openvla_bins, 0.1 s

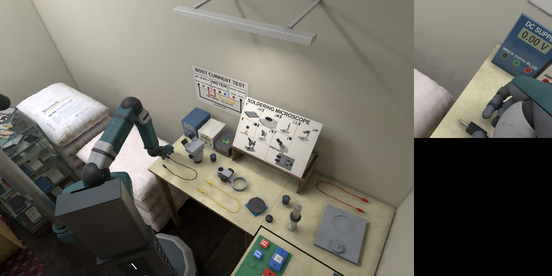R -257 117 1761, -7 59 80, 63 -60 49, 12, tips 17 28 106, 17 66 108, 6 43 74. Base. Camera 2156, -9 -69 -72

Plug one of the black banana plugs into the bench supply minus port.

128 129 129 128 128 128 32 128 128 128 128 128 128 128 128 128 128 128 128
